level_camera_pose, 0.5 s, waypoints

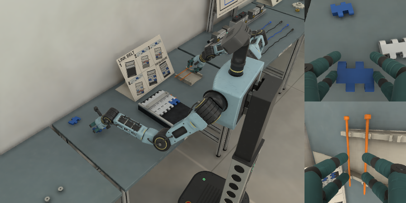R 280 1245 1735, -42 82 39, 59 57 -56, 20, tips 19 -18 131, 19 18 131, -19 18 131, -19 -18 131. L -316 1263 1195, -48 77 43, 67 0 74, 44, tips 19 30 131, 19 -30 131, -19 -37 132, -19 37 132. Base. Camera 1327, 0 67 74, 100 0 0
R570811684458582539559557444020t500500500i500500500m500500500r500500500 L421816549452577543567500574044t500500500i500500500m500500500r500500500 B500500500

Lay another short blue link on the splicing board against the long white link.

R570811684458582540559558444020r500501500 L424814550452577543567500574044m500526494r500474494
